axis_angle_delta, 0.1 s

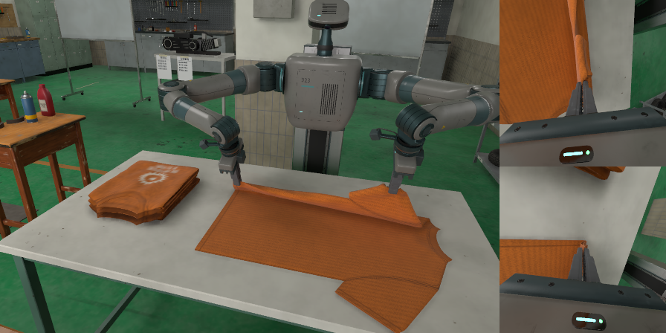R 480 -234 61, -45 0 -89, -89 0 45, 4. L 553 280 150, -40 -1 -91, -91 0 40, 3. Base. Camera 1552 116 627, -88 -25 -41, -28 96 1

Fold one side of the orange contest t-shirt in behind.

right position: 0.9 0.0 -0.6; rotation: -0.02 1.00 0.00 6.1; gripper: 0.0
left position: 2.7 0.0 -2.4; rotation: 0.11 0.99 0.00 4.7; gripper: 0.1
base: 0.0 0.0 0.0
